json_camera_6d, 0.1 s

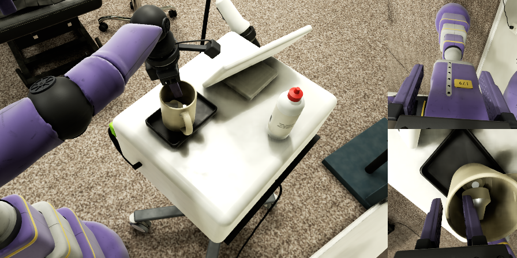R -39 -94 693, 21 48 85, 15 84 -51, 25. L -265 -190 424, -3 53 85, 55 72 -42, 68. Camera 1646, 3 -53 -85
{"right": {"position": [-0.039, -0.094, 0.693], "rotation": [0.967, -0.234, -0.101, 0.151, 0.845, -0.513], "gripper": 0.025}, "left": {"position": [-0.265, -0.190, 0.424], "rotation": [0.833, -0.456, 0.314, 0.552, 0.718, -0.423], "gripper": 0.068}}

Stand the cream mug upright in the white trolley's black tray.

{"right": {"position": [-0.038, -0.095, 0.694], "rotation": [0.967, -0.234, -0.101, 0.151, 0.845, -0.513], "gripper": 0.024}, "left": {"position": [-0.264, -0.190, 0.424], "rotation": [0.833, -0.456, 0.313, 0.552, 0.718, -0.423], "gripper": 0.068}}
